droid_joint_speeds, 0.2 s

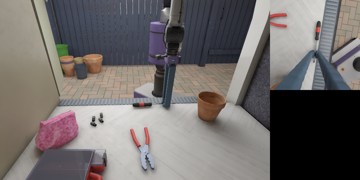R joints 57 61 113 -3 6 79, 358 -506 524, -1 0 -100, -73 68 1, 5. Torso joints 105. Camera 759 -1225 1043, -60 64 -47, 73 68 0

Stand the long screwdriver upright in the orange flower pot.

[0.01, -0.11, 0.07, 0.03, 0.03, -0.04, 0.97, 0.000]
